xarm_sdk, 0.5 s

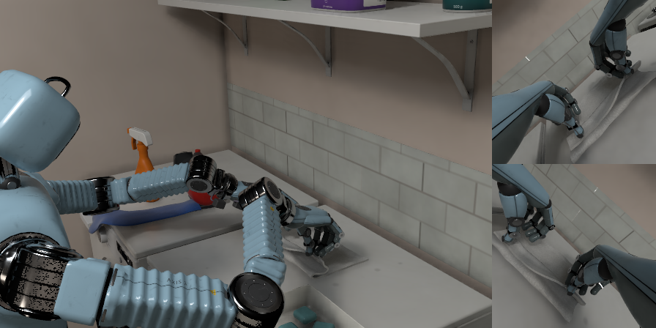R 681 -5 53, 1 0 -100, 98 19 1, 0, tips 16 78 125, 24 93 127, 7 94 127, -11 90 122, -28 93 106. L 676 145 51, 11 -2 -99, -97 20 -11, 30, tips 16 -67 127, 25 -113 128, 7 -113 128, -11 -111 123, -28 -113 107. Camera 22 -982 695, 43 84 -34, 88 -47 -6
right.set_servo_cartesian([681.1, -4.6, 52.9, 179.4, 0.4, 101.2])
right.set_gripper_position(0)
right.move_thumb(16.2, 77.8, 124.6)
right.move_index(24.3, 92.7, 126.5)
right.move_middle(6.9, 93.7, 127.2)
right.move_ring(-11.1, 90.4, 122.4)
right.move_little(-27.6, 92.8, 106.1)
left.set_servo_cartesian([676.1, 145.1, 50.5, -173.6, -0.1, -101.7])
left.set_gripper_position(232)
left.move_thumb(16.0, -66.6, 127.4)
left.move_index(25.0, -112.7, 127.6)
left.move_middle(6.9, -112.5, 127.8)
left.move_ring(-11.3, -110.9, 122.7)
left.move_little(-27.6, -113.2, 107.2)

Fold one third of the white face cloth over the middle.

right.set_servo_cartesian([696.8, -6.0, 56.2, 186.1, 0.2, 100.8])
right.move_thumb(16.3, 78.1, 124.5)
right.move_index(24.8, 91.8, 126.4)
right.move_middle(6.9, 93.3, 127.2)
right.move_ring(-11.1, 90.3, 122.4)
right.move_little(-27.5, 92.3, 106.0)
left.set_servo_cartesian([675.6, 143.8, 57.8, -172.0, 0.0, -102.8])
left.set_gripper_position(268)
left.move_thumb(15.9, -64.5, 127.4)
left.move_index(24.9, -114.3, 127.4)
left.move_middle(6.9, -114.7, 127.6)
left.move_ring(-11.3, -115.4, 122.2)
left.move_little(-27.6, -117.7, 106.1)
